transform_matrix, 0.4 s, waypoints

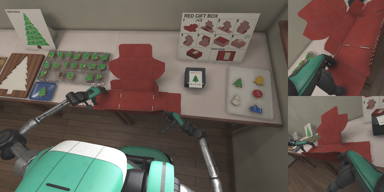R 354 -181 851, -20 85 -49, 98 18 -9, 71, tips 15 -12 123, 15 104 124, 6 43 74, -10 40 66, -21 39 60. L 480 248 816, 1 0 -100, -87 50 -1, 82, tips 15 2 124, 21 -95 125, 4 -96 125, -12 -95 122, -27 -94 107. Base. Camera 149 -210 1764, 36 16 -92, 13 -98 -12
right matrix: -0.012 0.980 -0.199 0.354 0.494 0.179 0.851 -0.181 0.869 -0.088 -0.487 0.851; gripper: 0.071; thumb: 0.015 -0.012 0.123; index: 0.015 0.104 0.124; middle: 0.006 0.043 0.074; ring: -0.010 0.040 0.066; little: -0.021 0.039 0.060
left matrix: -0.501 -0.865 0.010 0.480 -0.865 0.501 -0.003 0.248 -0.002 -0.010 -1.000 0.816; gripper: 0.082; thumb: 0.015 0.002 0.124; index: 0.021 -0.095 0.125; middle: 0.004 -0.096 0.125; ring: -0.012 -0.095 0.122; little: -0.027 -0.094 0.107
base: 0.000 0.000 0.000

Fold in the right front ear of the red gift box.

right matrix: -0.021 0.976 -0.215 0.389 0.494 0.197 0.847 -0.166 0.869 -0.089 -0.486 0.855; gripper: 0.072; index: 0.015 0.106 0.124; middle: 0.006 0.044 0.075; little: -0.021 0.039 0.059
left matrix: -0.505 -0.863 -0.013 0.478 -0.863 0.505 -0.001 0.250 0.007 0.011 -1.000 0.798; gripper: 0.066; thumb: 0.014 -0.015 0.125; middle: 0.004 -0.090 0.128; little: -0.027 -0.096 0.107
